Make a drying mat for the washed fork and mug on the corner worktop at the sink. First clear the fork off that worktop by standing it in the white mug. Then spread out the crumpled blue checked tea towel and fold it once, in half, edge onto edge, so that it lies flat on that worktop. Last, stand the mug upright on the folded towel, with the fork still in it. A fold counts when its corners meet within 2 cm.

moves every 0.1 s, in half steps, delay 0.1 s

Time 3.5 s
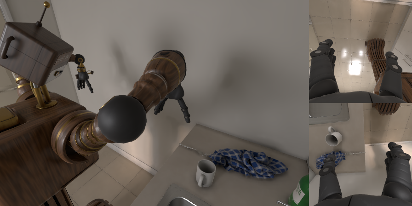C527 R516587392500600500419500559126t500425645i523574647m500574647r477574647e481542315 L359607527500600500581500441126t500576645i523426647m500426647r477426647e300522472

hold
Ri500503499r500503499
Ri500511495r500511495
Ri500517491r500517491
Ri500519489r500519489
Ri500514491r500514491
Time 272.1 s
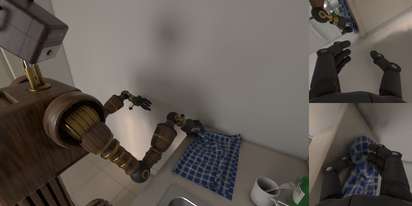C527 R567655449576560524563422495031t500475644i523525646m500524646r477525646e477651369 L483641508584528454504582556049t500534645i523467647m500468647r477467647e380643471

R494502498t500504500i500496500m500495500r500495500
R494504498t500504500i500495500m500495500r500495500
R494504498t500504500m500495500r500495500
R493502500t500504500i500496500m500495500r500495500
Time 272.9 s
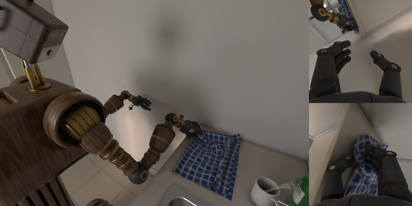C527 R565657449577560523563422494014t500483645i523516646m500514647r477515647e476653369 L483641508584528454504582557049t500534645i523467647m500468647r477467647e380643471

Rt500509496i500495498m500495498r500495498
Rt500517493i500491497m500490497r500491497
Rt500519491i500490496m500489496r500489496
hold
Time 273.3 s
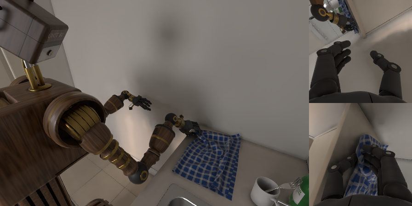C527 R565657449577560523563422494001t500491642i523510644m500510646r477509645e476653369 L483641508584528454504582557049t500534645i523467647m500468647r477467647e380643471

Rt500513494i500495499m500490497r500494498
Rm500489496
hold
Rt500513494i500497500m500487496r500496499
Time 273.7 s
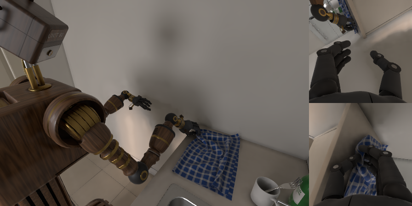C527 R565657449577560523563422494001t500493642i523504643m500512646r477504643e476653369 L483641508584528454504582556049t500534645i523467647m500468647r477467647e380643471

R500498500
R500492503502500501500
R504486508502502501500t500514493i500497499m500486495r500495499
R509472514503506500500m500485495
R512460521503510502500r500495498
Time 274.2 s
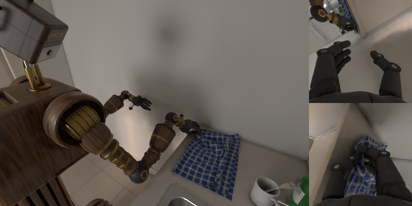C527 R566655450577560523563423493001t500494642i523502643m500512647r477503644e477652372 L483641508584528454504582557049t500534645i523467647m500468647r477467647e380643471

R516450526503510502500t500514492i500498499
R519444531503512502500m500484494
R520444537504514505500
R522446538505514506500
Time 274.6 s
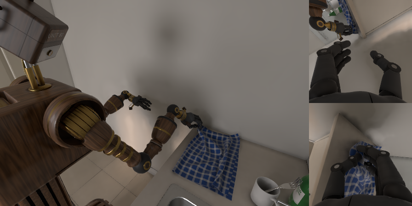C527 R570644456577561518564424485000t500494642i523501643m500512647r477501643e480646387 L483641508584528454504582557049t500534645i523467647m500468647r477467647e380643471

R520452534505512504500
R516460529503510502500
R510470520503508502500
R506482512
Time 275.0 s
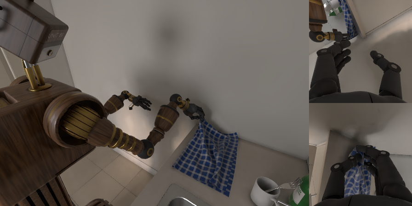C527 R574634464576563513564427477000t500494642i523501643m500512647r477501643e483639398 L483641508584528454504582556049t500534645i523467647m500468647r477467647e380643471

R502492504
R500496500500500500500
hold
hold
